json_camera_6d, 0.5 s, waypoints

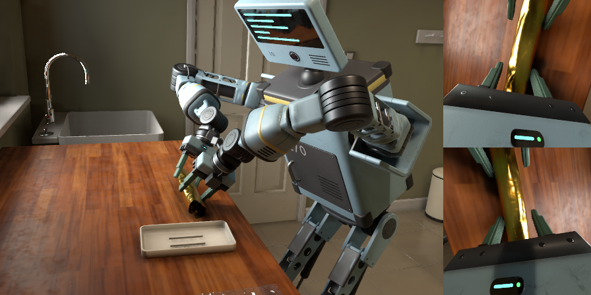R -105 95 1266, -39 87 -30, -79 -49 -38, 58. L -80 125 1168, -62 62 48, 79 49 38, 58. Camera 495, 4 -96 -29
{"right": {"position": [-0.105, 0.095, 1.266], "rotation": [0.473, -0.091, -0.876, -0.790, -0.485, -0.376], "gripper": 0.058}, "left": {"position": [-0.080, 0.125, 1.168], "rotation": [0.002, -0.611, 0.792, 0.786, 0.490, 0.377], "gripper": 0.058}}

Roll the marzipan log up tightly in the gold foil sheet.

{"right": {"position": [-0.102, 0.096, 1.266], "rotation": [0.473, -0.092, -0.876, -0.790, -0.485, -0.375], "gripper": 0.052}, "left": {"position": [-0.077, 0.127, 1.170], "rotation": [0.002, -0.611, 0.792, 0.786, 0.491, 0.376], "gripper": 0.052}}
